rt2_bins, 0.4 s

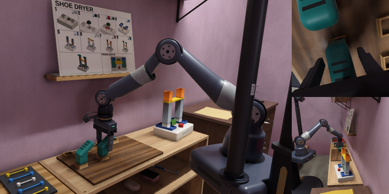R 415 449 790, 0 0 -100, 91 40 0, 67. Base. Camera -557 690 1227, 89 -40 -20, -40 -92 5

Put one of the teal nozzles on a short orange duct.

0 128 128 128 128 128 128 217 128 128 128
